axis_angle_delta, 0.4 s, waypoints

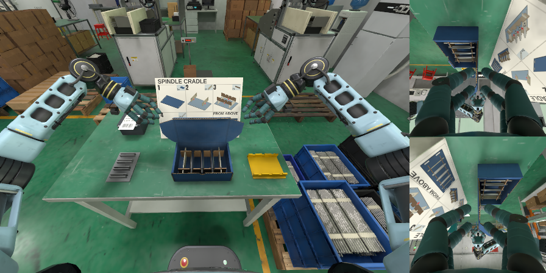R 545 -169 225, -1 70 -71, -100 -2 0, 21, tips 19 -19 131, 19 19 131, -19 19 131, -19 -19 131. L 539 189 226, 0 -71 -70, 100 1 0, 11, tips 19 14 131, 19 -13 131, -19 -13 131, -19 14 131. Base. Head 0 47. Camera 134 0 550, 68 0 -73, 0 -100 0

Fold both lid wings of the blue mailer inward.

right position: -0.1 0.6 -0.6; gripper: 1.5; thumb: 0.0 0.4 0.0; index: 0.0 -0.5 0.0; middle: 0.0 -0.5 0.0; ring: 0.0 0.4 0.0
left position: 0.0 -0.6 -0.7; rotation: 0.91 0.14 0.39 0.3; gripper: 1.1; index: 0.0 0.0 0.0; middle: 0.0 0.0 0.0; ring: 0.0 0.0 0.0
base: 0.0 0.0 0.0
